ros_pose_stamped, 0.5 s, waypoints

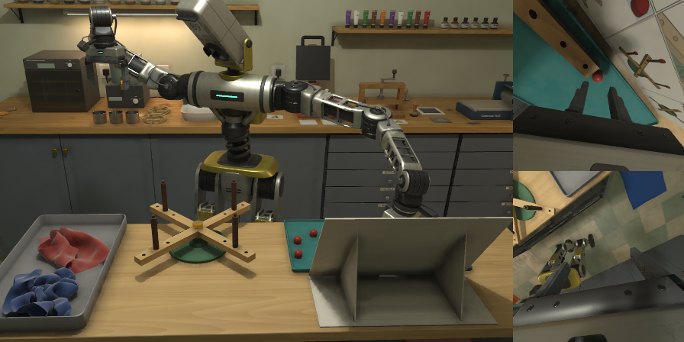R 251 -353 408, 0 0 -100, 0 -100 0, 110. L 408 568 67, -12 -15 -98, 80 -60 0, 36. Base. Camera 1553 485 761, -88 -23 -40, -26 97 1
right_pose: {position: {x: 0.2511, y: -0.3532, z: 0.4085}, orientation: {x: -1.000, y: 0.000, z: 0.000, w: 0.000}}
right_gripper: {position: 0.1100}
left_pose: {position: {x: 0.4078, y: 0.5680, z: 0.0675}, orientation: {x: 0.889, y: 0.447, z: -0.088, w: 0.043}}
left_gripper: {position: 0.0360}
base: {forward: 0.0000, left: 0.0000, turn_left: 0.000}

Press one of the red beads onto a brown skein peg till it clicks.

right_pose: {position: {x: 0.2512, y: -0.3524, z: 0.4083}, orientation: {x: -1.000, y: 0.000, z: 0.000, w: 0.000}}
left_pose: {position: {x: 0.4084, y: 0.5680, z: 0.0711}, orientation: {x: 0.808, y: 0.581, z: -0.083, w: 0.058}}
left_gripper: {position: 0.0380}
